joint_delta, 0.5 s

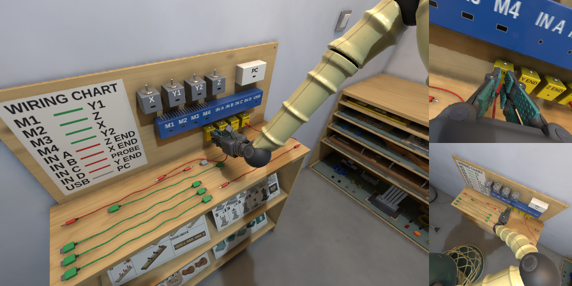R joints 129 31 15 125 -5 62 147, 793 -255 902, 95 3 -31, 4 -100 1, 11. Torso joints 579. Camera 278 96 1387, 64 -42 -64, -55 -84 1

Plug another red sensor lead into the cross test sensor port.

R498498503494503497500489
